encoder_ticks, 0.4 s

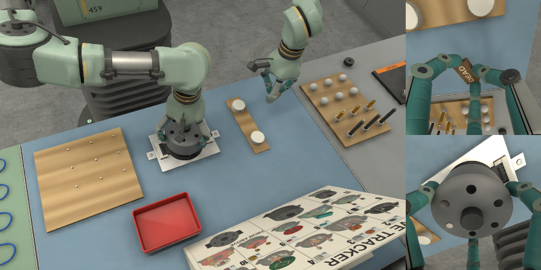R joints 102 1 -101 82 -106 97 20, 486 71 75, 0 0 -100, -88 -48 0, 98, tips 0 -59 147, 49 27 147, -48 28 147. L joints 100 63 -95 108 -122 112 -151, 454 357 80, 0 0 -100, -94 -35 -1, 26, tips 0 6 145, 27 -12 148, -26 -11 148. Torso joints 253. Base. Camera 845 -93 721, -44 27 -86, 40 91 8
3212,2062,894,2985,843,3152,2281,98,0,-59,147,49,27,147,-48,28,147,3180,2765,967,3278,660,3322,329,26,0,6,145,27,-12,148,-26,-11,148,253,0,0,2048

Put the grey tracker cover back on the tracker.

3200,2060,888,2983,836,3144,2285,83,0,-40,146,25,13,143,-23,14,143,3180,2765,967,3278,660,3323,329,11,1,4,144,6,-7,140,-5,-6,140,253,0,0,2048
